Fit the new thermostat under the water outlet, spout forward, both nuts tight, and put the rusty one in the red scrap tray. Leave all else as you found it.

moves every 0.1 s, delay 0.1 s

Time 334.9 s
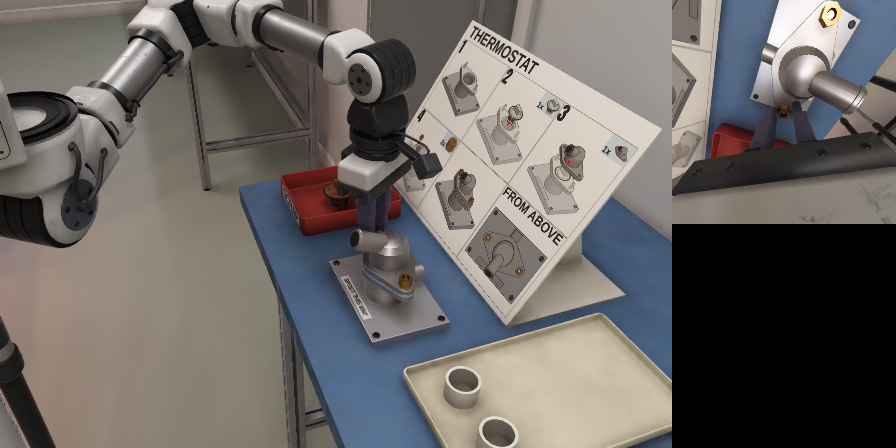C536 R513626414501600499459500409023e443565471

hold
R500500500500499500500
hold
hold
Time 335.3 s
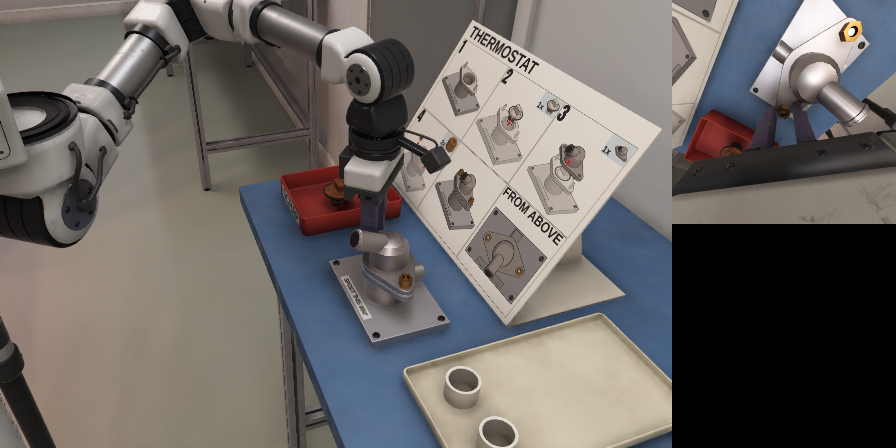C536 R513626414501600500465500406023e442565471

R500500500500501500494
hold
hold
hold
R500500500500500500494
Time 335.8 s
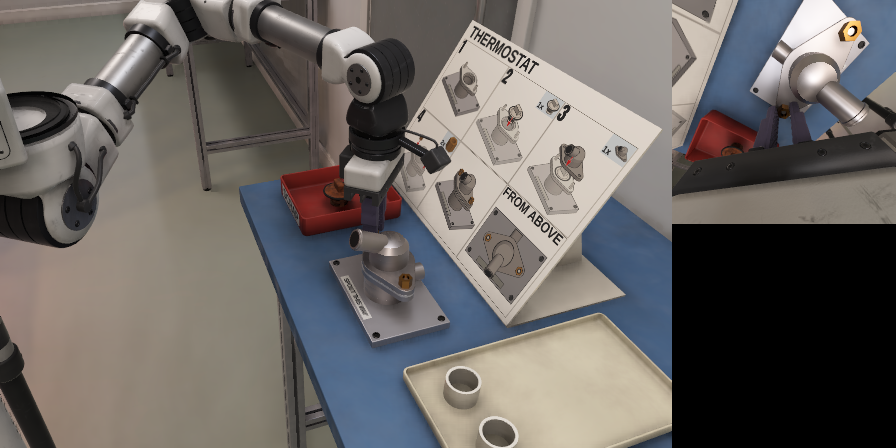C536 R513626414501600500465500406017e442565471

hold
R500500500500500500495
hold
R500500500500500500495
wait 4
R500500500500507500500
R499500500500523500500
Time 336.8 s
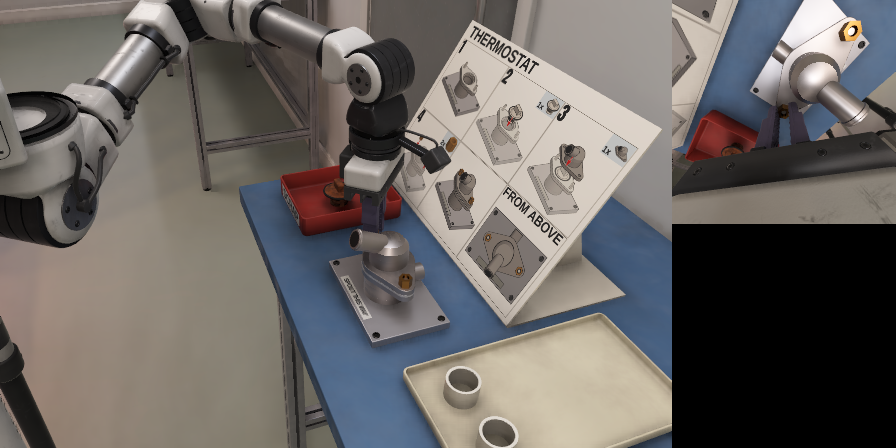C536 R513626414501600500464500407014e442565471

R499500500500536500500
R499500500500540500500
R500500500500541500500
R500500500500541500500
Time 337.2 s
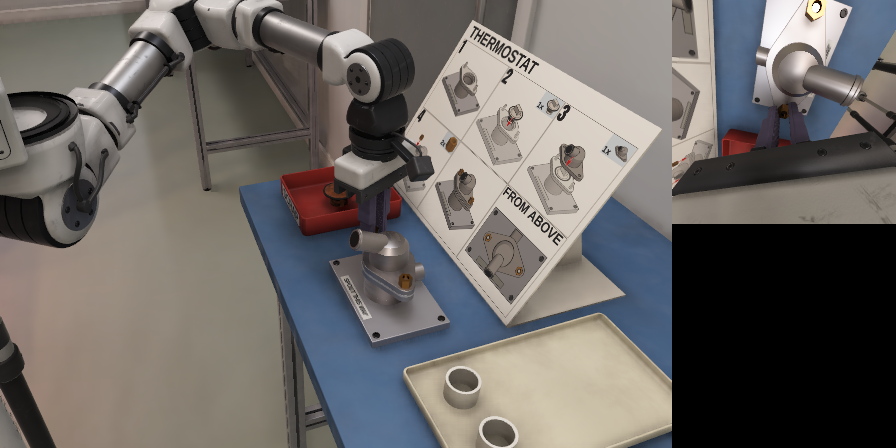C536 R513626414501600499428500430014e443569473

R500500500500541500500
R500500500500540500500
R500500500500540500500
R500500500500541500500
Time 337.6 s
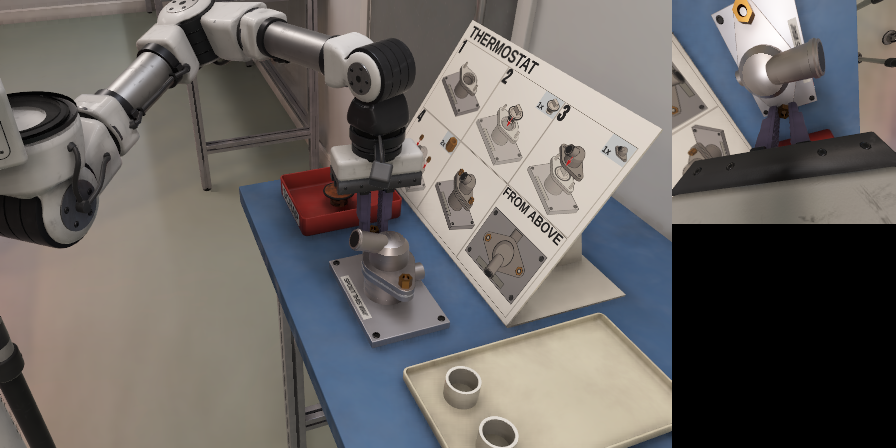C536 R513626414500600499401500483014e445576474

R500500501500541500500
R500500501500541500500
R500500501500541500500
R500500500500540500500
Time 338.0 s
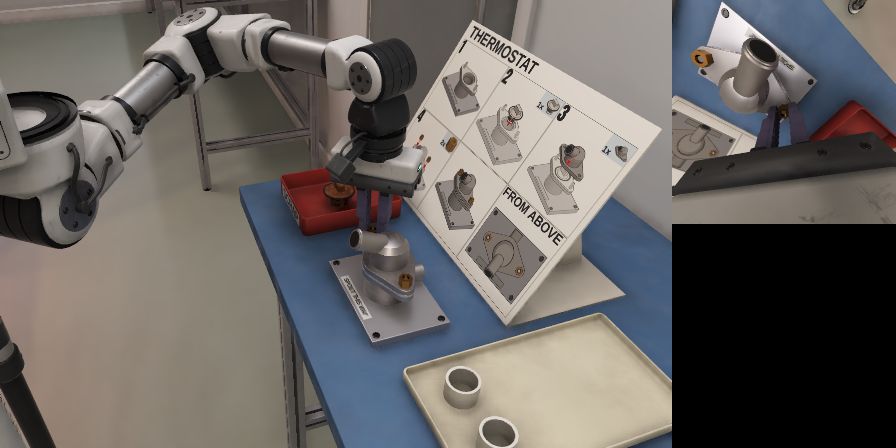C536 R513626414500600499409500542014e447581475

R500500500500540500500
R500500500500541500500
R500500500500541500500
R500500500500541500500
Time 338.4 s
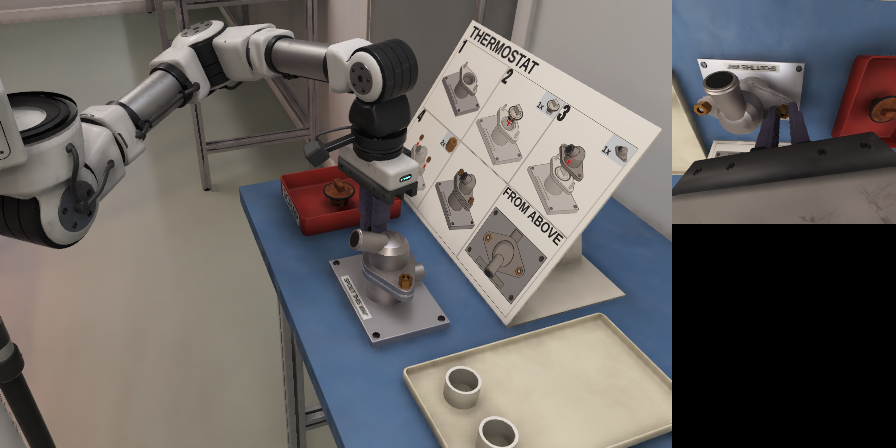C536 R513626414499600499448500586014e449586475

R500500500500541500500
R500500500500541500500
R500500500500540500500
R500500500500533500500
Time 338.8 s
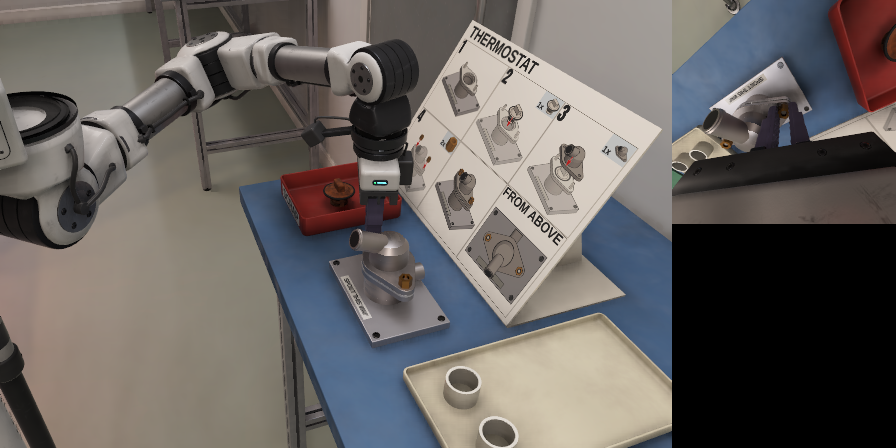C536 R513626414499600500506500600014e450590475

R500500500500518500500
hold
hold
R500500500500500500514
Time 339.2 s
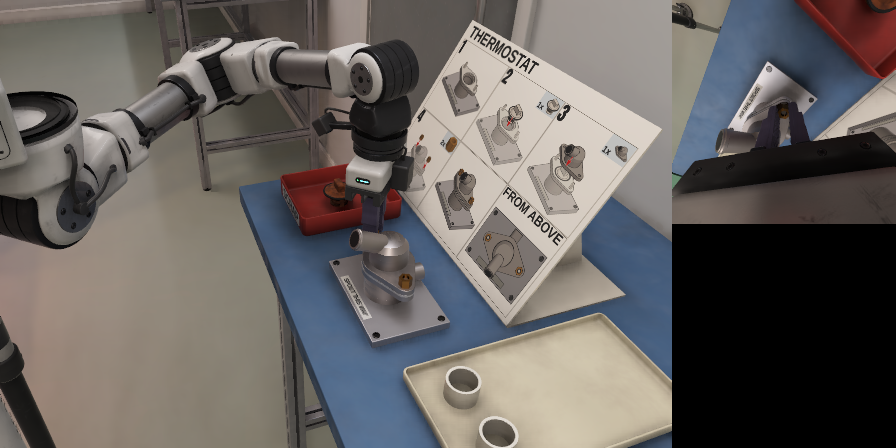C536 R513626414499600500535500594014e451592474

R500500500500500500509
hold
hold
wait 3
R500500500500489500500
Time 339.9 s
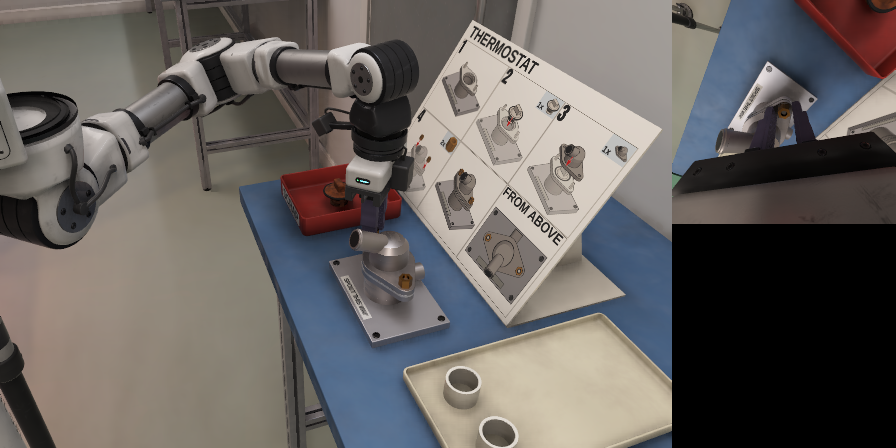C536 R513626414499600500535500594023e451592474

R500500500500465500500
R500500500500446500500
R500500500500440500500
R500500500500439500500
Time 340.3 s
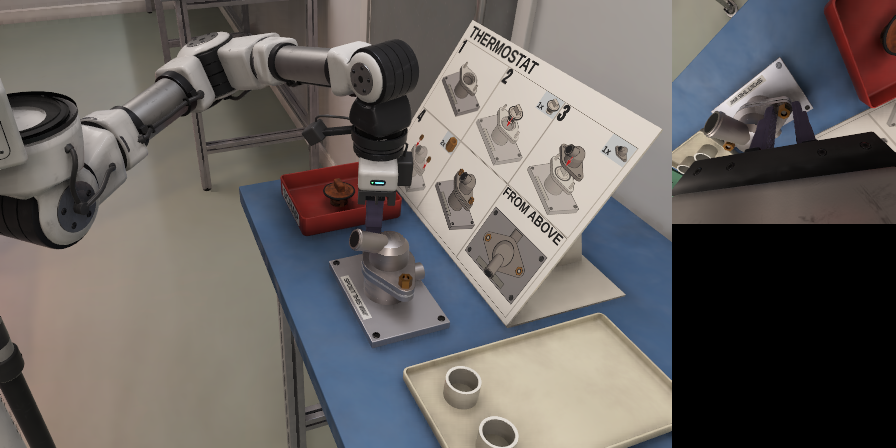C536 R513626414499600500481500598023e449587475

R500500500500439500500
R500500500500438500500
R500500499499438500500
R500500499499439500500
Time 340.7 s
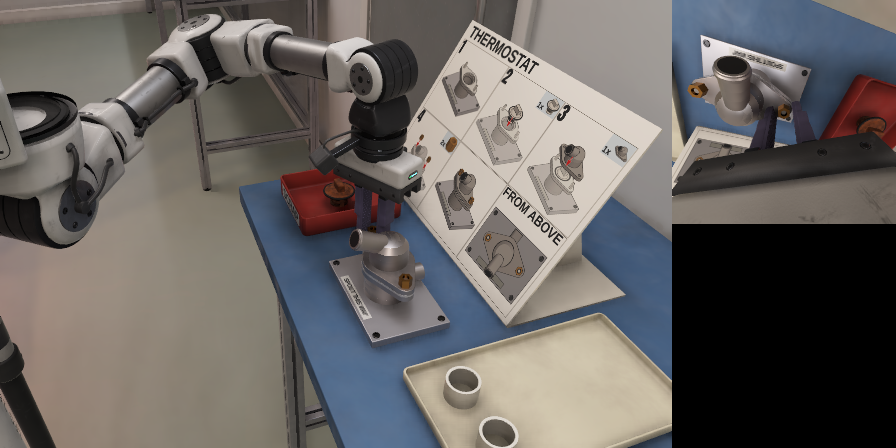C536 R513626414499600499417500556023e448582475

R500500500500439500500
R500499501500439500500
R501500501500439500500
R500500500500439500500
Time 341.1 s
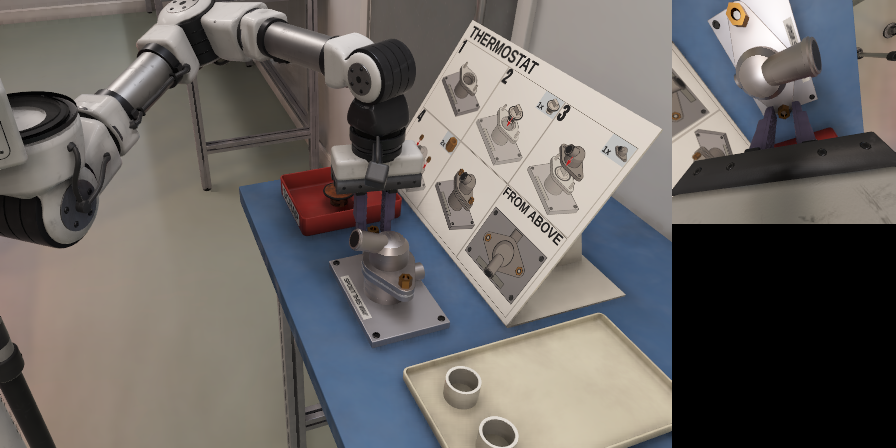C536 R513626414501600499404500471023e445574474

R500500500500438500500
R500500500500450500500
R500500500500473499500
hold
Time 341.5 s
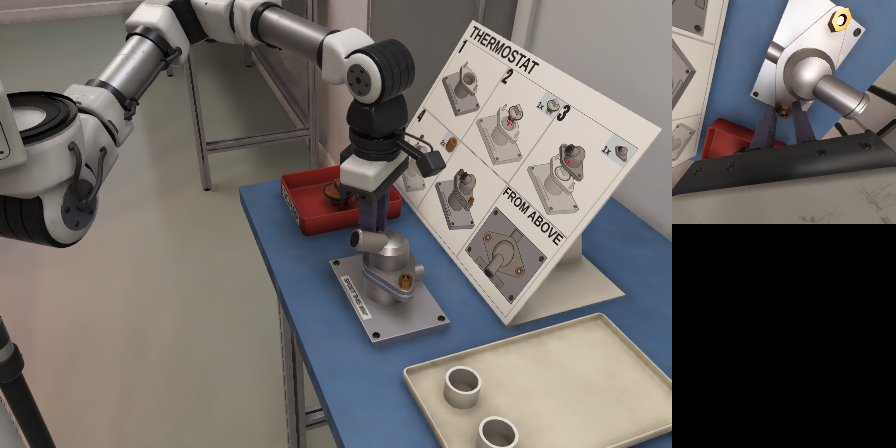C536 R513626414501600500462500407023e442564471

hold
hold
hold
R500500500500500500494
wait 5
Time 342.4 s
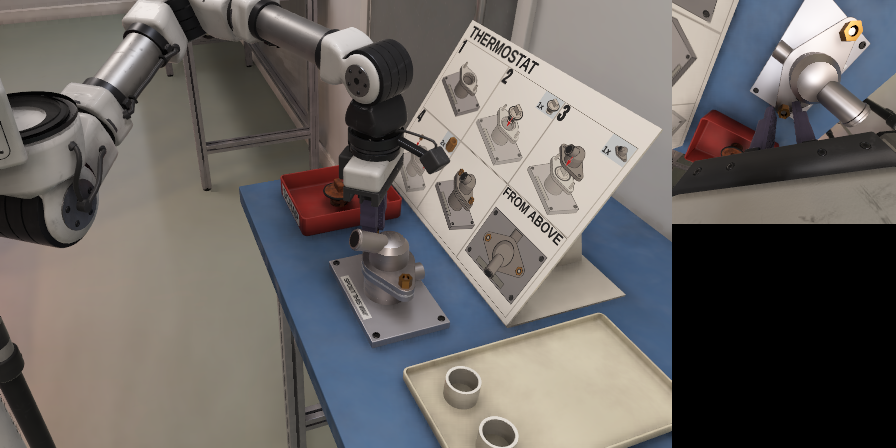C536 R513626414502600500465501406022e442564471

R500500500500500500494
hold
R500500500500500500495
hold
R500500500500500500495
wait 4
R500500500500508500500
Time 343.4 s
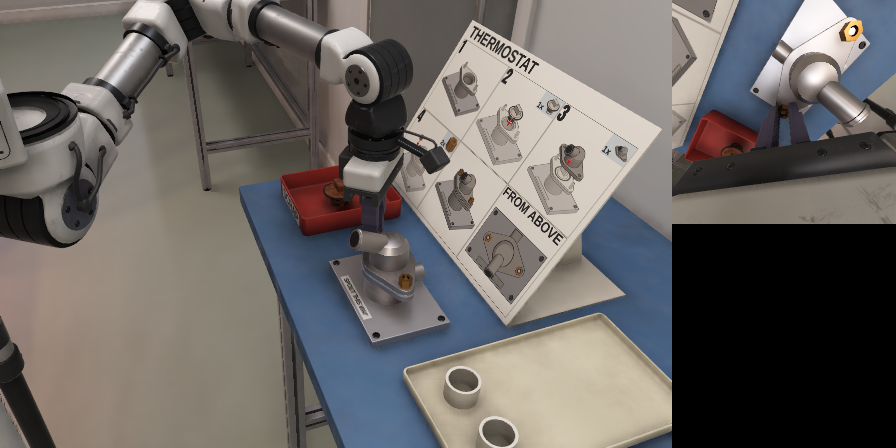C536 R513626414502600500465501406014e442564471

R500500500500524500500
R500500500500536500500
R500500500500540500500
R500500500500540500500
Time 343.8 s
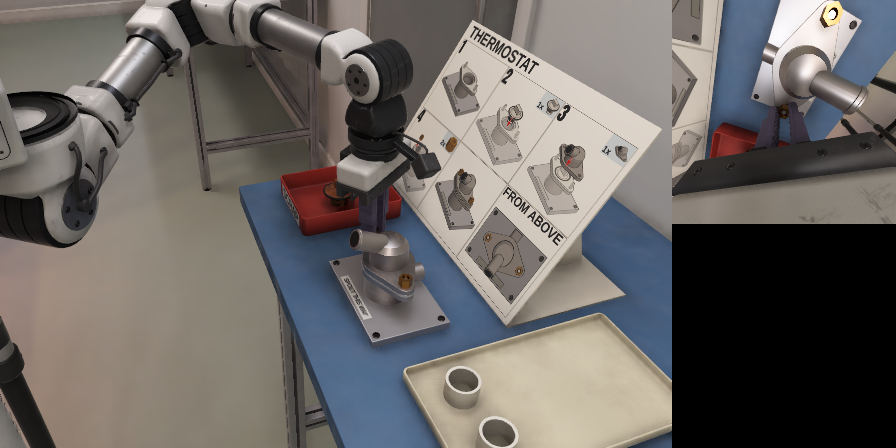C536 R513626414502600499439501421014e443567472

R500500500500540500500
R500500500500541500500
R500500500500541500500
R500500500500541500500
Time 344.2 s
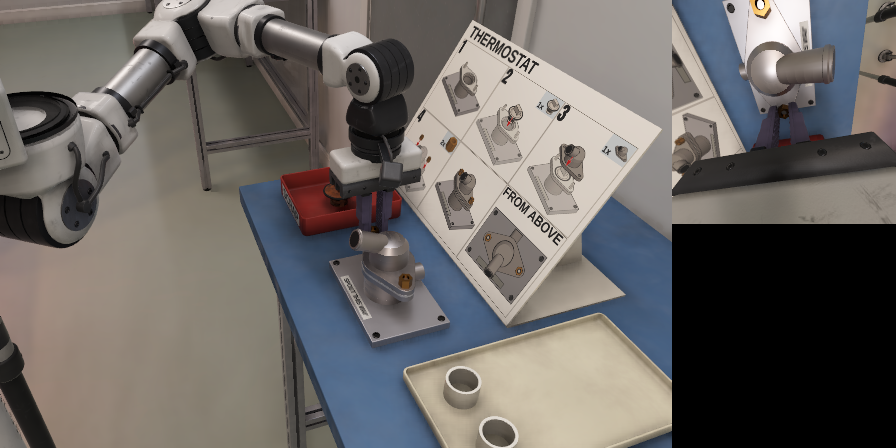C536 R513626414501600498405501469014e444574474

R500500500500541500500
R500500500500541500500
R500500500500540500500
R500500500500540500500
